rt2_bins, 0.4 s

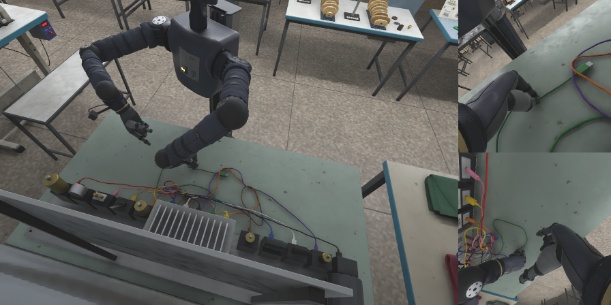R 449 93 150, -24 91 -34, 9 -33 -94, 71, tips 15 -12 123, 15 104 124, 6 43 74, -10 41 66, -22 40 59. L 374 266 14, -6 17 -98, 93 36 0, 0, tips 15 -45 124, 17 -51 125, 6 -45 63, -10 -43 56, -22 -41 51. Base. Camera 684 677 862, -46 -34 -82, -65 76 5

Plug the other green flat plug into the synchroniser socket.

0 128 128 128 128 128 128 67 128 128 128 128 128 128 128 128 128 128 128 128 128 128 128 128 127 128 128 128 128 255 128 128 128 128 128 128 128 128 128 128 128 128 128 128 128 128 128 128
